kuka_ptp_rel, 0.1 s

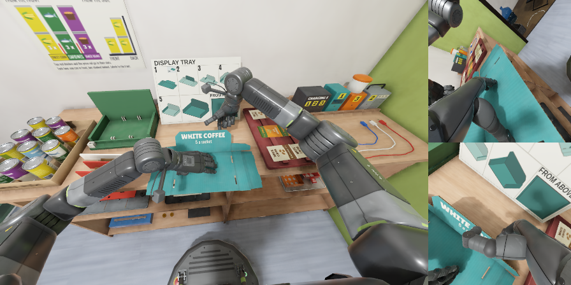R joints 79 21 -63 74 71 -97 45, 534 -82 74, -52 8 -85, 85 10 -51, 5, tips 85 30 75, 22 55 125, 6 44 74, -10 40 66, -21 39 60. L joints 50 37 -58 123 58 -68 -23, 396 35 9, 32 1 -95, -4 100 -1, 96, tips 12 19 120, 22 -119 118, 2 -124 123, -14 -118 118, -31 -112 97. Torso joints 259. Base. Head -5 44. Camera 107 -8 496, 67 -6 -74, -9 -100 1

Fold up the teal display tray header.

R: PTP_REL {A1 -0.30, A2 0.95, A3 0.16, A4 2.88, A5 -0.41, A6 -0.20, A7 1.63}
R: GRIP(2.0)
